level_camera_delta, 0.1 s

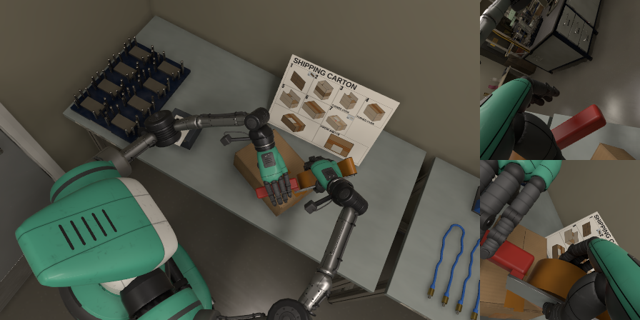R 305 1026 417, 1 98 19, -32 -17 93, 48, tips 15 15 124, 21 78 126, 4 79 125, -12 77 122, -27 76 109. L 178 1032 392, 30 94 -15, -17 20 96, 96, tips 14 29 115, 21 -106 124, 4 -106 125, -12 -107 121, -28 -105 102. Base. Camera 2122, 7 91 42, 100 -8 0

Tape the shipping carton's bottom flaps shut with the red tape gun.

R500498500500500500485t502532492i500481496m500494499r500496499l500499500 L500501499502502500500t499501499m500500500r500500500 B500500500
